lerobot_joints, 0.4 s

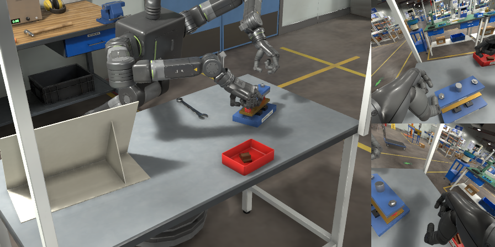R joints 110 47 -96 89 94 -49 26, 618 -162 121, -3 24 -97, 93 37 6, 25, tips 16 19 106, 16 75 108, 7 44 74, -10 40 66, -21 40 59. L joints 133 39 -119 110 74 -45 92, 557 80 151, 5 -39 -92, -100 -5 -4, 13, tips 17 -27 106, 17 -66 108, 6 -43 74, -10 -40 66, -21 -39 60. Torso joints 179. Base. Camera 1408 -1533 909, -54 69 -47, 80 60 -4
{"right_j1.pos": 110.1, "right_j2.pos": 46.9, "right_j3.pos": -96.0, "right_j4.pos": 89.1, "right_j5.pos": 93.7, "right_j6.pos": -49.2, "right_j7.pos": 25.5, "right_grip.pos": 26, "right_thumb_x.pos": 16.0, "right_thumb_y.pos": 19.1, "right_thumb_z.pos": 106.4, "right_index_x.pos": 16.3, "right_index_y.pos": 74.8, "right_index_z.pos": 107.9, "right_middle_x.pos": 6.6, "right_middle_y.pos": 43.8, "right_middle_z.pos": 73.7, "right_ring_x.pos": -9.7, "right_ring_y.pos": 40.2, "right_ring_z.pos": 65.8, "right_little_x.pos": -21.1, "right_little_y.pos": 39.6, "right_little_z.pos": 59.1, "left_j1.pos": 133.1, "left_j2.pos": 39.3, "left_j3.pos": -118.8, "left_j4.pos": 110.5, "left_j5.pos": 73.9, "left_j6.pos": -44.9, "left_j7.pos": 92.0, "left_grip.pos": 13, "left_thumb_x.pos": 17.2, "left_thumb_y.pos": -27.2, "left_thumb_z.pos": 106.1, "left_index_x.pos": 17.3, "left_index_y.pos": -66.4, "left_index_z.pos": 108.2, "left_middle_x.pos": 6.4, "left_middle_y.pos": -43.2, "left_middle_z.pos": 73.8, "left_ring_x.pos": -9.9, "left_ring_y.pos": -40.2, "left_ring_z.pos": 66.2, "left_little_x.pos": -21.4, "left_little_y.pos": -39.0, "left_little_z.pos": 59.6, "t1.pos": 178.7, "forward.pos": 0.0, "left.pos": 0.0, "turn_left.pos": 0.0}

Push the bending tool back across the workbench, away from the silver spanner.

{"right_j1.pos": 115.3, "right_j2.pos": 43.0, "right_j3.pos": -97.4, "right_j4.pos": 105.8, "right_j5.pos": 74.5, "right_j6.pos": -54.1, "right_j7.pos": 74.9, "right_grip.pos": 27, "right_thumb_x.pos": 16.0, "right_thumb_y.pos": 19.2, "right_thumb_z.pos": 106.3, "right_index_x.pos": 16.6, "right_index_y.pos": 74.9, "right_index_z.pos": 108.3, "right_middle_x.pos": 6.6, "right_middle_y.pos": 43.8, "right_middle_z.pos": 73.8, "right_ring_x.pos": -9.7, "right_ring_y.pos": 40.1, "right_ring_z.pos": 64.9, "right_little_x.pos": -21.6, "right_little_y.pos": 39.5, "right_little_z.pos": 58.5, "left_j1.pos": 133.2, "left_j2.pos": 39.2, "left_j3.pos": -118.8, "left_j4.pos": 110.4, "left_j5.pos": 73.9, "left_j6.pos": -45.0, "left_j7.pos": 92.0, "left_grip.pos": 14, "left_thumb_x.pos": 17.1, "left_thumb_y.pos": -27.2, "left_thumb_z.pos": 106.1, "left_index_x.pos": 17.3, "left_index_y.pos": -66.4, "left_index_z.pos": 108.3, "left_middle_x.pos": 6.4, "left_middle_y.pos": -44.0, "left_middle_z.pos": 73.2, "left_ring_x.pos": -9.9, "left_ring_y.pos": -40.3, "left_ring_z.pos": 66.3, "left_little_x.pos": -21.1, "left_little_y.pos": -39.0, "left_little_z.pos": 59.1, "t1.pos": 178.7, "forward.pos": 0.1, "left.pos": 0.1, "turn_left.pos": 0.0}
